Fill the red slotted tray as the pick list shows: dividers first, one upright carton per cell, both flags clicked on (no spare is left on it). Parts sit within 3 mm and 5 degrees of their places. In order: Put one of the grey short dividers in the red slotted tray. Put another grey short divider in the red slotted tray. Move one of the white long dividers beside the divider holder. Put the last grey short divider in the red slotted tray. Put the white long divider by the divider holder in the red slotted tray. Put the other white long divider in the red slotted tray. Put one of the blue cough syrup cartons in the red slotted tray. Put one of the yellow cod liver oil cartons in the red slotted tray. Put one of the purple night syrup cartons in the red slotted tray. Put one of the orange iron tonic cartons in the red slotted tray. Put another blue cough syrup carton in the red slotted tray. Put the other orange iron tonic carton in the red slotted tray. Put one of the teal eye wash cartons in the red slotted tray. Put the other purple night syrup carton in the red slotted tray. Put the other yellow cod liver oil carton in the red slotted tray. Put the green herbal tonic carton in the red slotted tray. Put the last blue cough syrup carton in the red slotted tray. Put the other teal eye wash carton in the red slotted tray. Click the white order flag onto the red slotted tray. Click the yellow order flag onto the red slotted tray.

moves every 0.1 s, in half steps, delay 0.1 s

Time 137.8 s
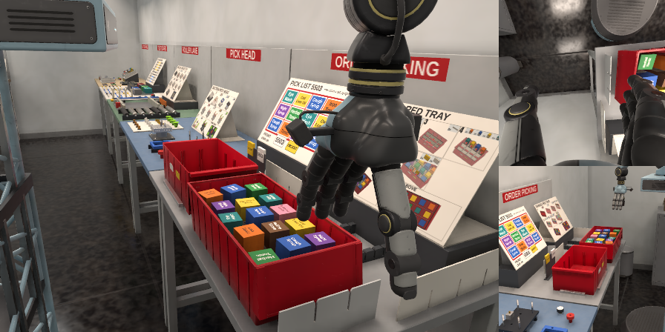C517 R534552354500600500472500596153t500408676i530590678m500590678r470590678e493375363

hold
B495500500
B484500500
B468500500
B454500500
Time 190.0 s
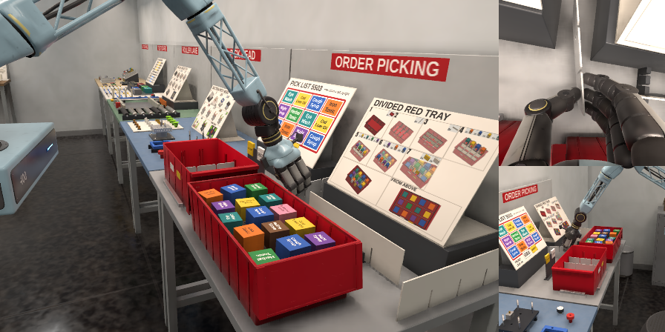C517 R538603520543590510548486413000t500486675i530508677m500509677r470510677e442451485

Rt500500499i500501500m500501500r500501500
Ri500502500m500501500r500501500
Rt500499500i500502500m500502500r500502500
Rt500499500
hold
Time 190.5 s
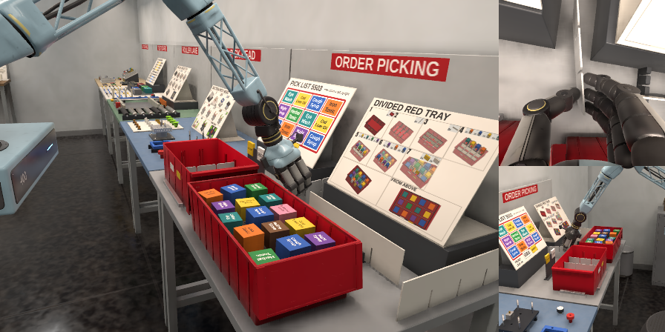C517 R538603520543590509548486413003t500485674i530510677m500511677r470513677e442451484

Rt500498500i500503500m500503500r500501500
R501498502497498505500t500498501i500504500m500503500r500502500
R503496503491494515500i500504500m500503500
R510494508485492523500t500498501i500503501m500502501r500502501
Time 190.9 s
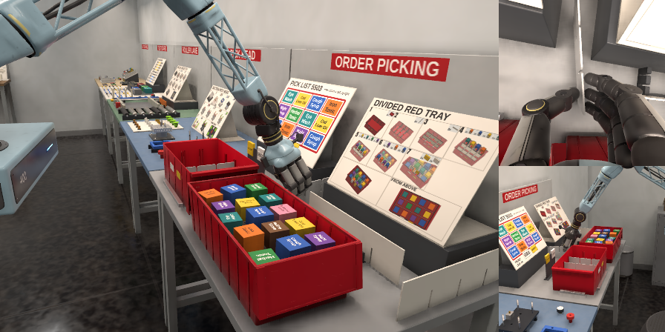C517 R538603521539592508550486414008t500483675i530514677m500514677r470515677e444451483

R517492510482494527500i500502501e549524473
R521492515481498530500
R523492515481500530500
R522494513482500527500
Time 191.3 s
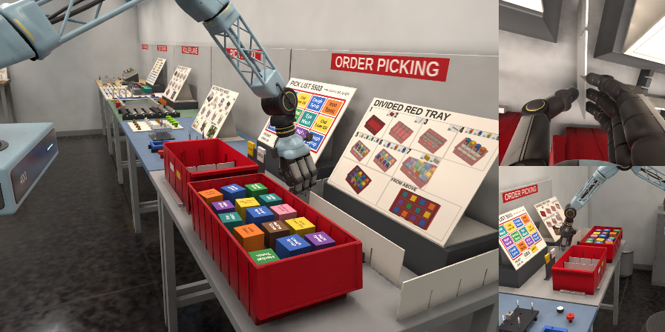C517 R541602522523597498554485417010t500482675i530515678m500516678r470516678e451455480

R520494511484500525500
R514494507488500518500
hold
R501500502499500502500
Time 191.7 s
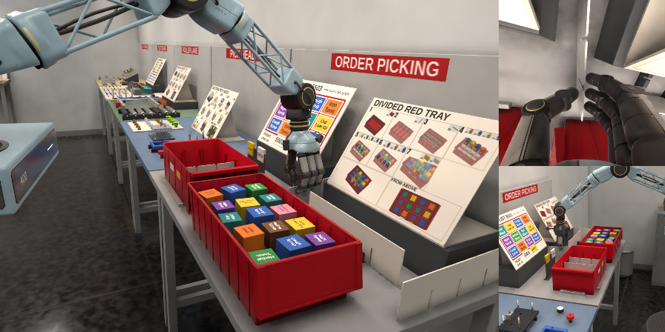C517 R544601524509599488556485419010t500482675i530515678m500516678r470516678e458467480

hold
Rt500502501i500497500m500496500r500496500
R499500498t500504501i500495500m500494500r500495500
R499498498r500495500
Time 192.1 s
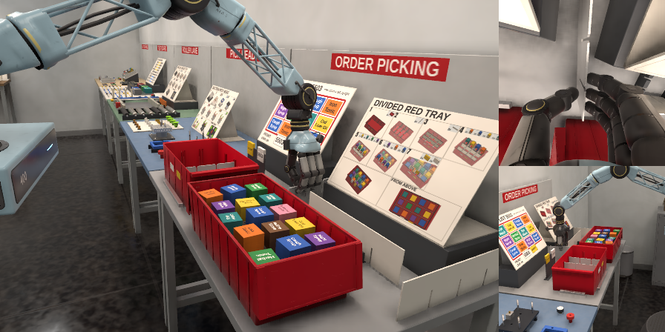C517 R544601524508599488556485419007t500483676i530514678m500513678r470513678e459467480

Rt500505500i500495500m500494500r500494500
Rt500506500i500495500r500495500
Rt500505498i500498499m500497499r500498499
Rt500513493i500495497m500493496r500494496
Rt500521488i500490495m500489494r500489494
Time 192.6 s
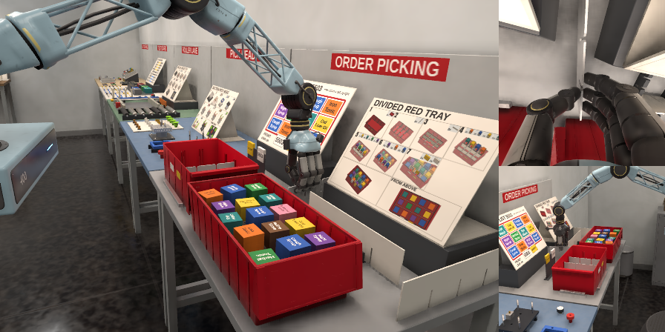C517 R544601524508599488556486419000t500487677i530510679m500509679r470510679e459467480

R500494500t500523487i500489494m500487493r500488494
R500482500i500488495m500487494r500488495
R500472500
R499470498
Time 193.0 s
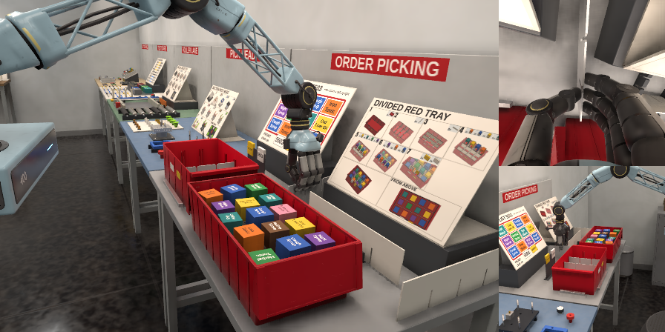C517 R544599524508599488556485419000t500489675i530509677m500509678r470509677e458465480

R499478498
hold
R500498500
hold
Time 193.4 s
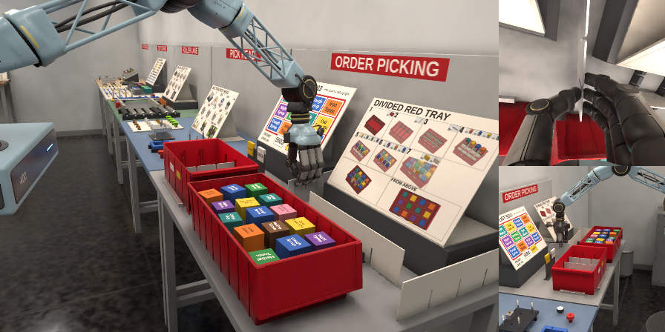C517 R544595524508599488556486419000t500489675i530509677m500509678r470509677e457463479

hold
hold
hold
R500476500
R500450500
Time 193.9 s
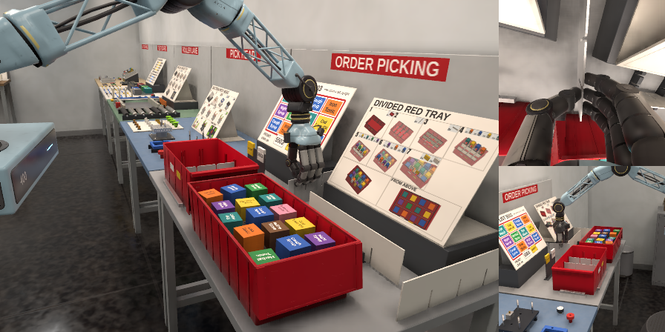C517 R544595524508599488556485419000t500489675i530509677m500509678r470509677e457464479

R499420498
R498406499
R498398499
R496398499
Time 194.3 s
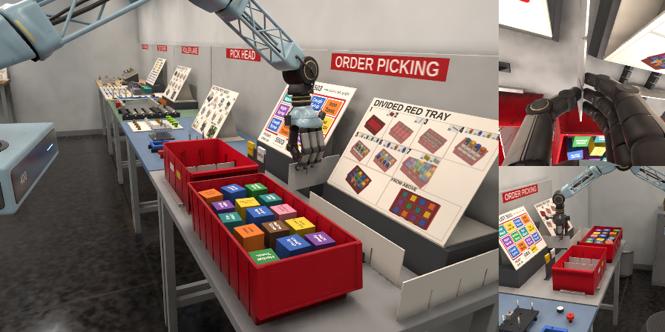C517 R544577524509599488556486419000t500489675i530509677m500509678r470509677e453453476

R491400498
R479404497
R442430499
R404460503e439426487
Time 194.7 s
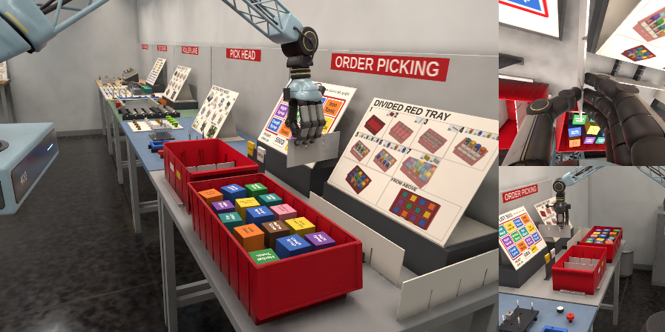C517 R539559524509599489556486419000t500489675i530509677m500509678r470509677e446441472

R379486512e432432493
R377494520
R381500534498498501500
R384500545
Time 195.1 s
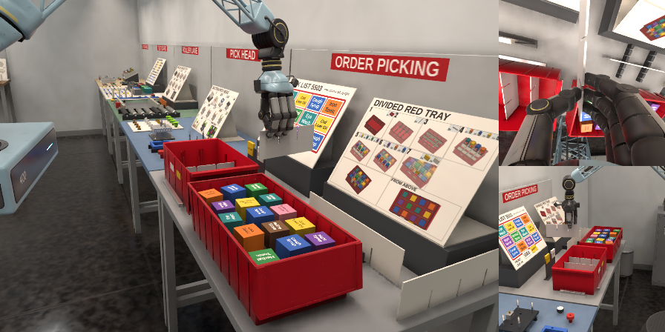C517 R518557526509599489556486419000t500489675i530509677m500509678r470509677e435431471

R389500556501498502500
R392500562501498502500
R396498569
R398500575500496500500
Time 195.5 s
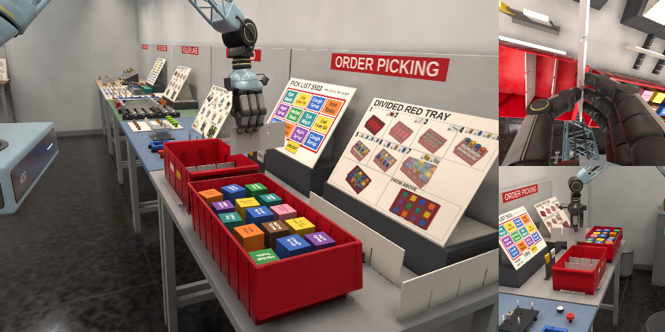C517 R493557540509599489558486420000t500489675i530509677m500509678r470509677e420426476

R401500578
R405500579
R403500580501498502500
R401498580
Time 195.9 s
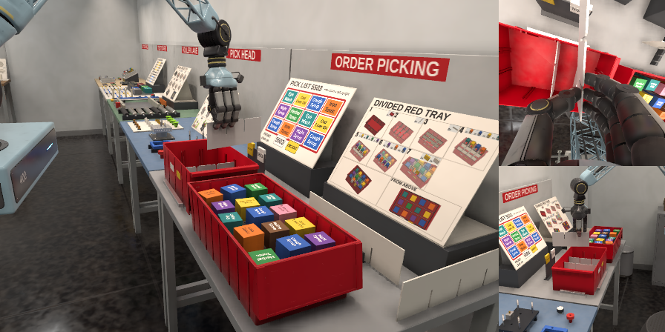C517 R473557556509599489559486421000t500489675i530509677m500509678r470509677e411427483

R399498579502498499500
R400500574502498499500
R400510568502496499500
R406518558
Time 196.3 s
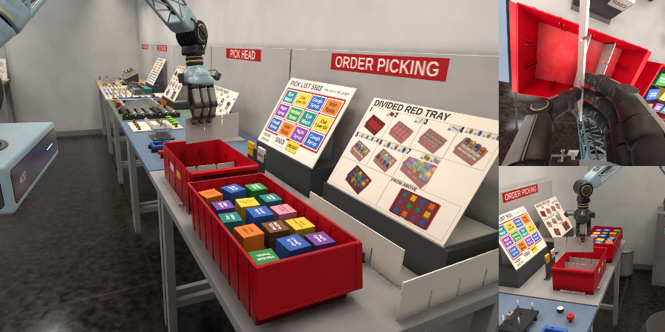C517 R453558571509599490561486422000t500489675i530509677m500509678r470509677e402429489

R432526541
R461528523
R487522507
R498508501
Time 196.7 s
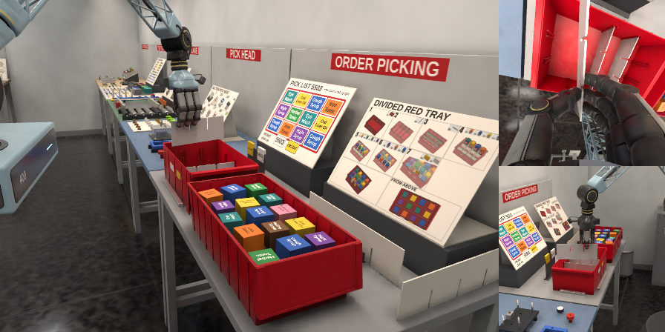C517 R443562577510599490561486422000t500489675i530509677m500509678r470509677e398432493

hold
hold
hold
R500512500e509504502
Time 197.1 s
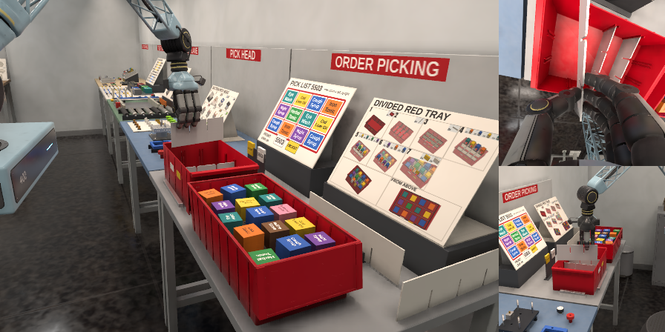C517 R443563577509599490561486422000t500489675i530509677m500509678r470509677e398432494

R500526500500502500500
R499536504500512500500
R496536509500524500500
R491532513500530500500
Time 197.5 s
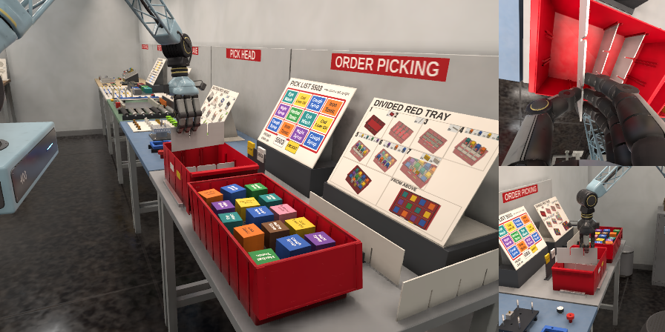C517 R443569578508599489555486417000t500489675i530509677m500509678r470509677e399436497

R492526510500530500500
R495524505502520499500
R498520501
R500518500
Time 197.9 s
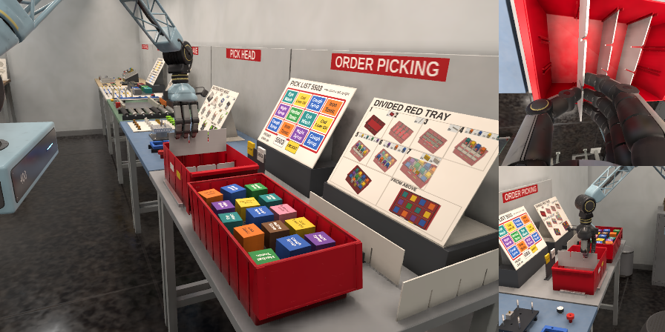C517 R442574579507599488542487410000t500489675i530509677m500509678r470509677e398440500

R500516500500500500500
R500512500
hold
hold
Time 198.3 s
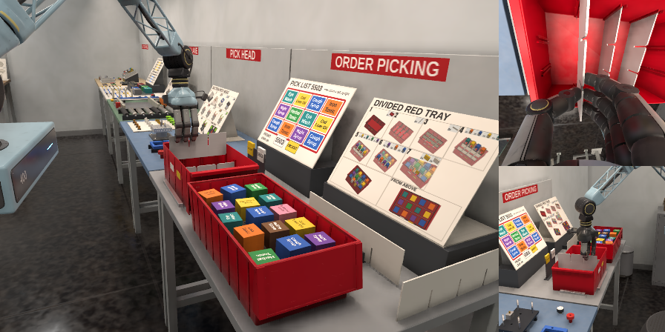C517 R442577579507599488542486410000t500489675i530509677m500509678r470509677e398441501

hold
R500498500
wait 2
R499498498
Rt500521489i500487494m500486494r500489496
hold
R500498500
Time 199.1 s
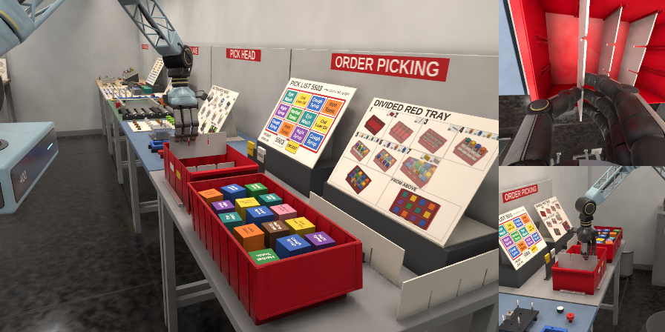C517 R442576579507599488542487410000t500489675i530509677m500509678r470509678e398441501

hold
hold
R499508498
R498518499
R498530499499502502500
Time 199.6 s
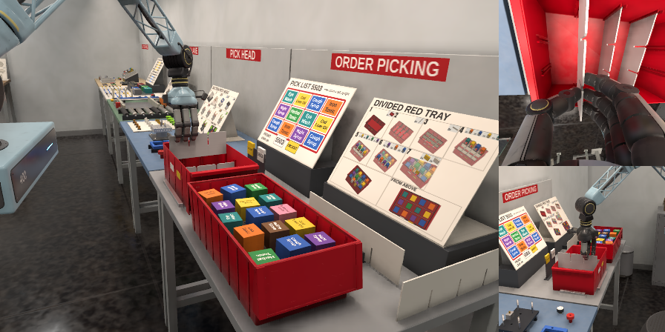C517 R442576579507599488542487410000t500489675i530509677m500509678r470509678e398441501

R500536500
R500548500
R500558500
R500562500
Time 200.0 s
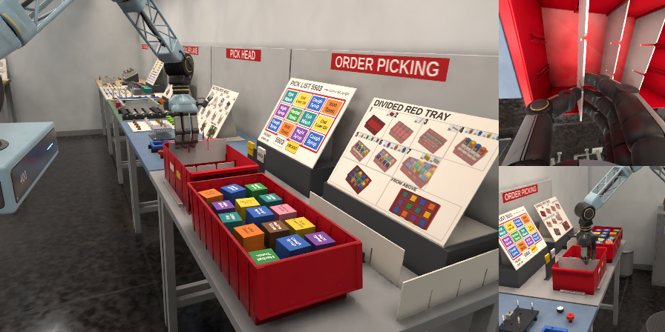C517 R441584579506599487541486410000t500489675i530509677m500509678r470509678e399445504

R502562499
R502548499
R502536499
R502524499
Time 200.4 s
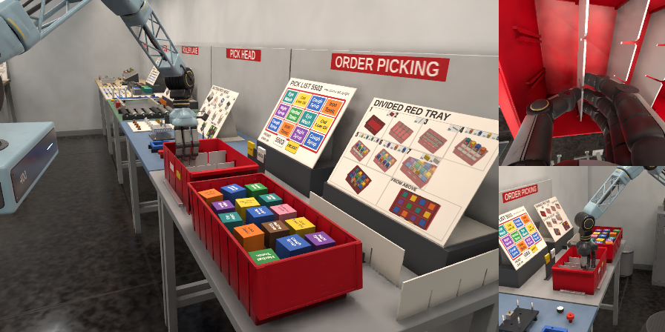C517 R442597579506599487542486410000t500489675i530509677m500509678r470509678e401453509

R499522498
R499514498
hold
hold
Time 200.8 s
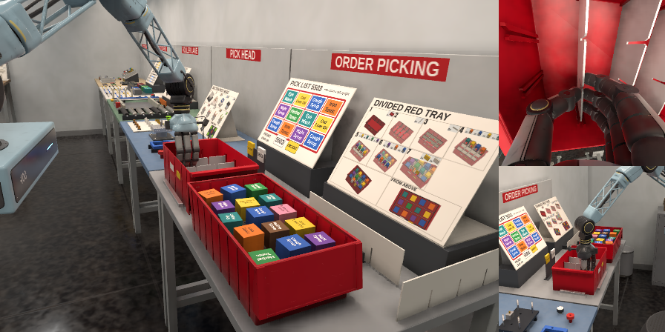C517 R442600579506599488542486410000t500489675i530509677m500509678r470509678e401455510

hold
R500500500
R500498500t500516492i500491496m500490495r500491496
Rt500506498i500497499m500496499r500497499
Rt500499500i500501500m500501500r500501500
hold
Ri500501500m500501500r500501500
Rt500500499r500501500
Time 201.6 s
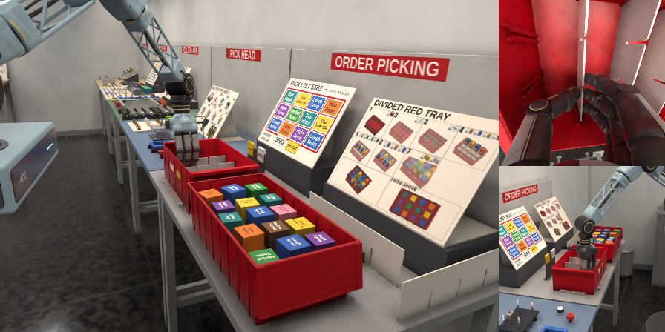C517 R442600579506599488542486410001t500487675i530511678m500511678r470511678e401454509

Rt500497500i500503500m500503500r500503500
Rt500492500i500508500m500508500r500508500
Rt500491500m500509500
Rt500494500m500506500
Rt500498500
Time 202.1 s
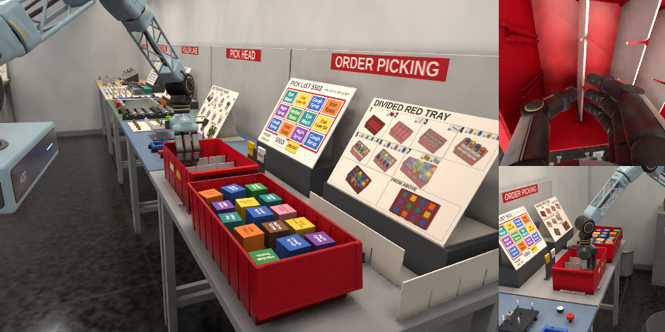C517 R442600579506599488542486410015t500480675i530517678m500518678r470518678e401454509

hold
R500494500
R499476498
R501454498500498500500
R508430492500492500500
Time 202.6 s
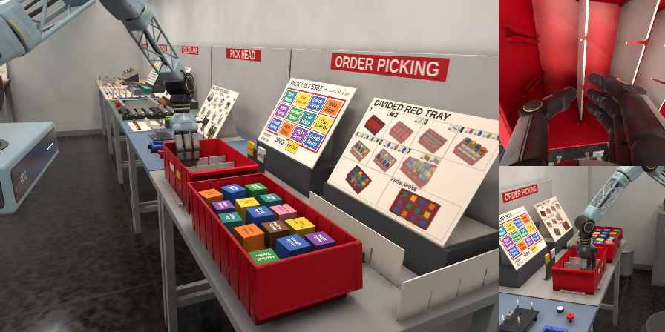C517 R442598579506599488542486410017t500479675i530519678m500519678r470519678e401453509

R518418483501484502500t500499501i500501501m500501500r500501500
R547424459501476502500e531438446
R576442434501470502500t500499500i500501500
R596466419501466502500i500501500
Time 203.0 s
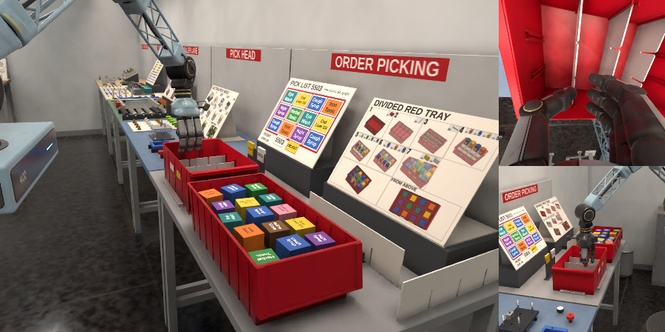C517 R448582574507599489553487416019t500478676i530520678m500520678r470520678e405440498

R597482414501466502500t500499500m500501500r500501500
R597492412501466502500i500501500
R599494412502466501500i500501500m500501500r500501500
R601494413502466501500t500499500i500501500
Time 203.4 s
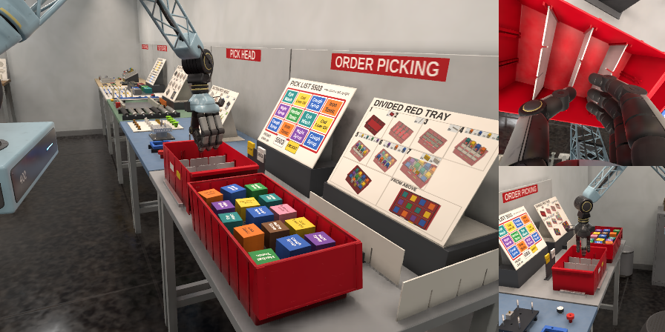C517 R467579557508599492572489431020t500477676i530520678m500520678r470520678e417433487

R597496414501466502500
R597498412500464500500
R597500412500464500500
R598502410502466499500
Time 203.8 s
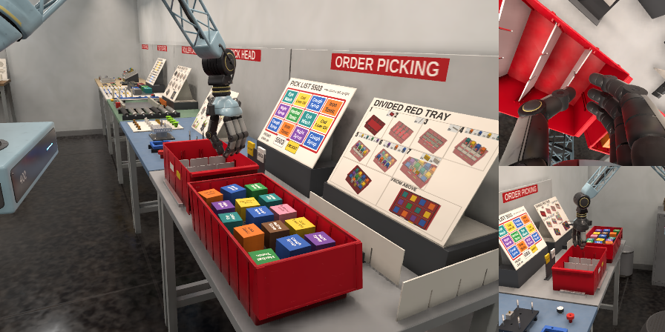C517 R485578542509599494585490448021t500477676i530521678m500521678r470521678e427431478

R601502411502466499500e569498432
R601502413500466500500e570502430
R601500413500466500500
R599502414502466499500
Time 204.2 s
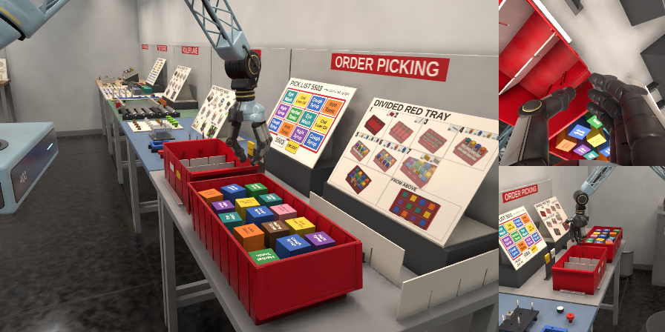C517 R507579522510599497596490473021t500477676i530521678m500521678r470521678e443430462

R599502414501466498500
R599500412501466498500
R599498414499466498500
R599498414499466498500
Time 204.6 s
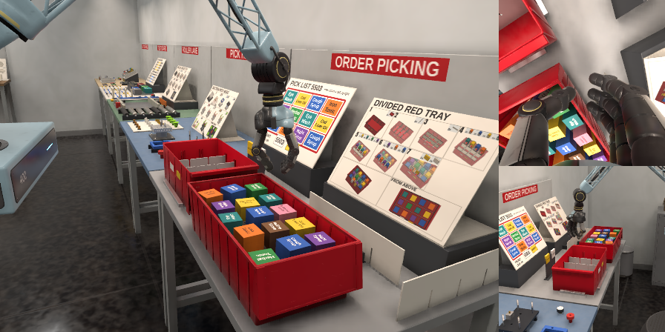C517 R527579505511599501599489497021t500477676i530521678m500521678r470521678e455433447

R600498416501466498500
R599500414501466498500
R599504412501466496500
R594518417499466496500
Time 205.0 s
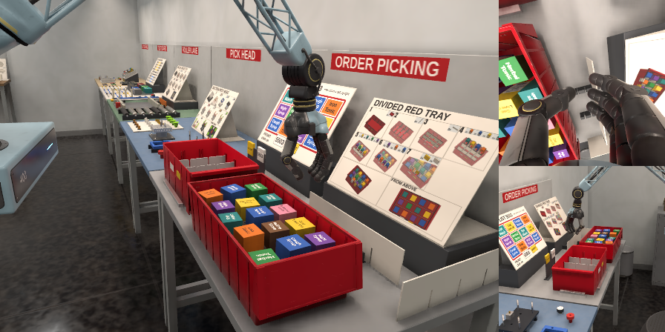C517 R547579488512599504597488521021t500477676i530521678m500521678r470521678e466438432

R584534426499468496500e555550434
R557546452501476496500
R528546474501484498500
R505528495
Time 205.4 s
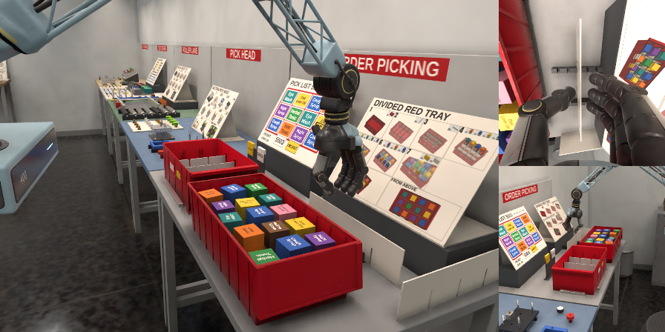C517 R561585475513599505591486538021t500477676i530521678m500521678r470521678e474446423

R501510502499496498500
hold
hold
hold
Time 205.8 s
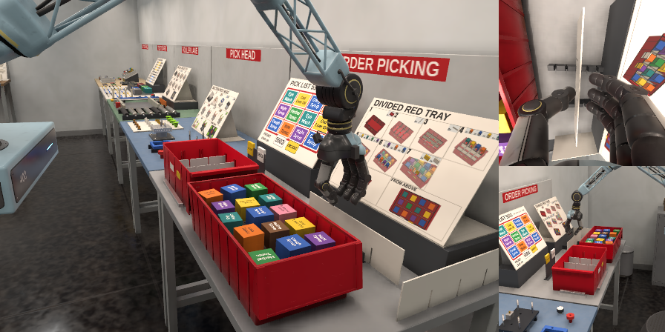C517 R562588474513599506590486542021t500477676i530521678m500521678r470521678e476448423

hold
R498516501500502500500
R499532502
R501542504
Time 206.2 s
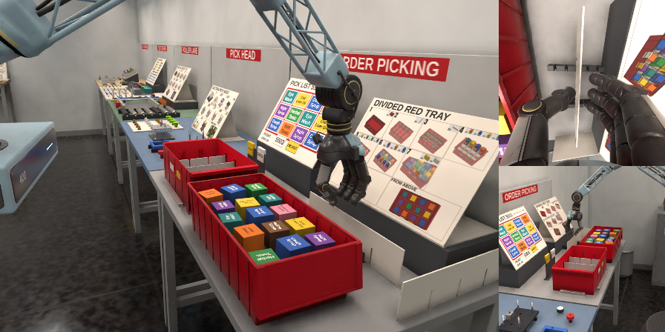C517 R562591475513599506590485541021t500477676i530521678m500521678r470521678e476450423

R501538502
R500532500
R498526501
R498516501
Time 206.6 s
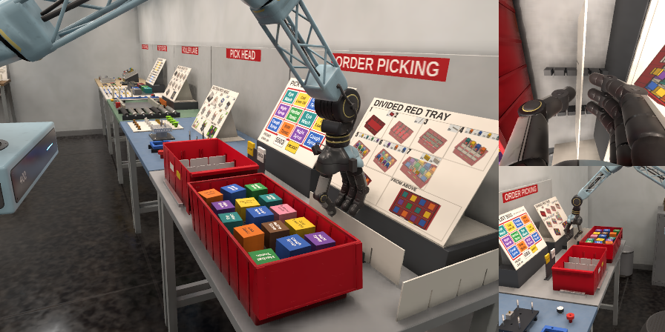C517 R562597475513599506590486541021t500477676i530521678m500521678r470521678e478453425

hold
hold
Rt500502500i500498500m500498500r500498500
Rt500505500i500495500m500495500r500494500
R500500500i500495500m500495500
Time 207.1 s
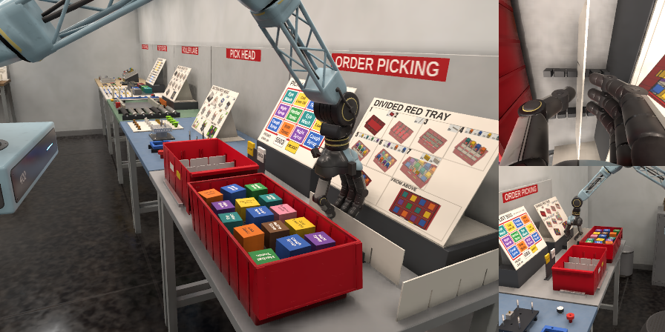C517 R562599475513599506590485541021t500477676i530521678m500521678r470521678e479454425

Rt500505500i500494500m500495500r500494500
Rt500505500i500494500m500495500r500494500
Rt500505500i500494500m500495500r500494500
Rt500505500i500494500m500494500r500494500
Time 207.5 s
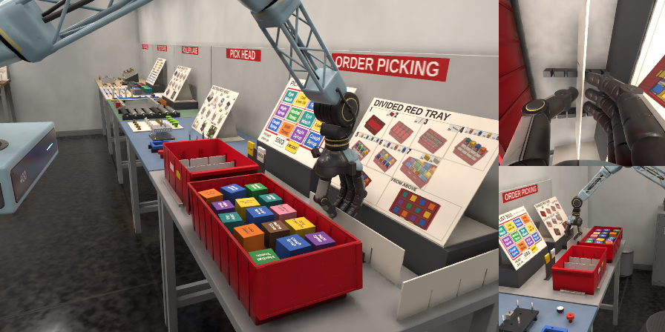C517 R562599475513599506590485541008t500483676i530513678m500514678r470513679e479454425

Rt500505500i500494500m500494500r500495500
R500498500t500505500m500495500
R500484500t500505498i500497499m500498499r500497499
R500468500t500514493i500493496m500494496r500492496
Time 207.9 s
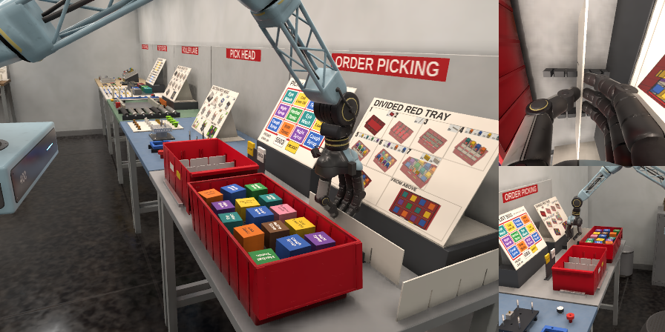C517 R562599475513599506590485541000t500486677i530509679m500509679r470509679e479454425

R500458500t500522488i500489494m500490494r500487493
R500462500t500523487i500488494m500489494r500487493
R502478499t500523488i500487494m500488495r500486494
hold
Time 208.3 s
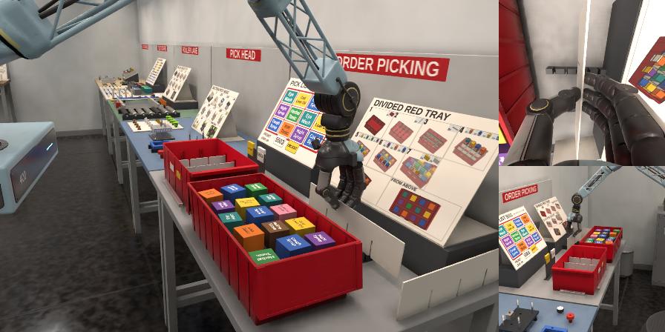C517 R562591475513599506590485541000t500488675i530508678m500509677r470508678e476449424

hold
hold
hold
hold
hold
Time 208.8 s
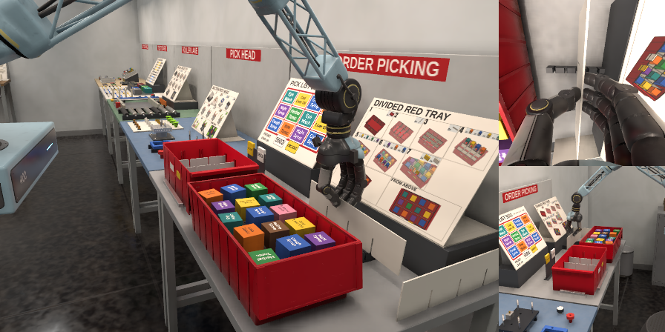C517 R562591475513599506590485541000t500488675i530508678m500508677r470508678e476450424

hold
R500500500
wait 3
R497474503
R493448506500502500500
R479416522
R463404539500504500500
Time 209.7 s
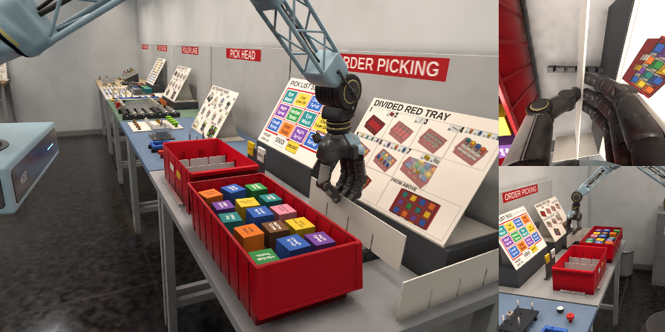C517 R562587476513599506590485541000t500488675i530508678m500508677r470508678e474447424

R444404562498504501500
R433418576498504501500
R422438587e448454539
R418454590498504501500e453464540
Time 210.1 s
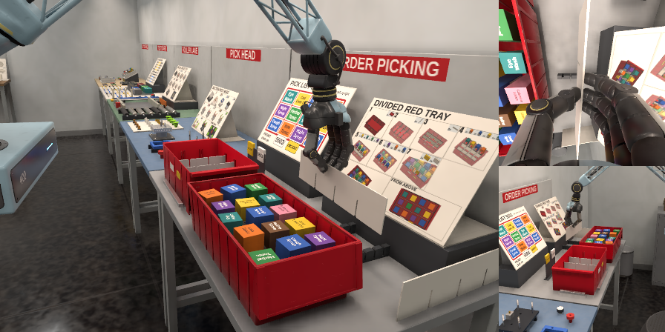C517 R550567489514599505591485538000t500488675i530508678m500508677r470508678e461432430

R415466593e455470547
R416470597498504501500
R415478599
R414484597500504500500
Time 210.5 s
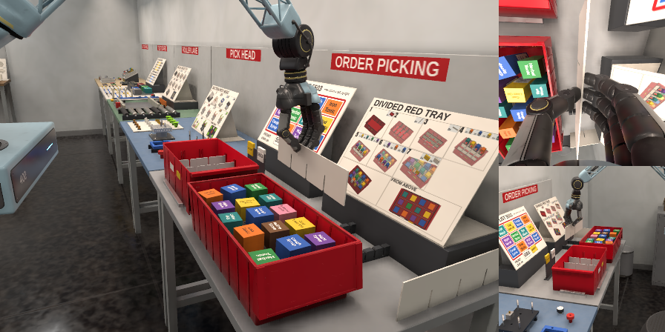C517 R533560508514599504592485536000t500488675i530508678m500508677r470508678e452427441

R412490596
R408492597501504502500
R408496597
R410498598498504501500
